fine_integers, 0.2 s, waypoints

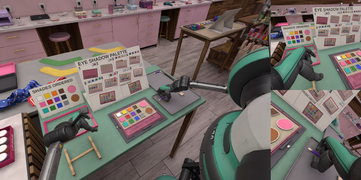R 357 -410 2, 0 0 -100, 93 -38 0, 11, tips 17 29 106, 17 65 108, 6 44 74, -10 40 66, -21 39 59. L 539 31 107, -20 -53 -82, -94 35 0, 45, tips 15 -6 124, 15 -87 126, 6 -44 74, -10 -40 66, -22 -39 59. Base. Camera 171 262 658, 39 -65 -66, -85 -53 3
35727,-41044,206,-26067,-17504,40,1082,1741,2865,10622,1745,6533,10766,610,4361,7442,-969,4009,6610,-2123,3893,5948,53915,3077,10744,14788,-21403,4629,4457,1501,-594,12435,1508,-8744,12559,617,-4360,7422,-984,-4009,6587,-2161,-3909,5936,0,0,0

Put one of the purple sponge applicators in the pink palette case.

35817,-41115,-308,-26080,-17506,28,1113,1741,2830,10590,1741,6494,10760,605,4367,7479,-987,3945,6614,-2117,3900,5890,53905,3078,10742,14787,-21402,4629,4453,1492,-588,12435,1512,-8778,12583,618,-4351,7439,-983,-4009,6597,-2144,-3881,5894,-1,0,0
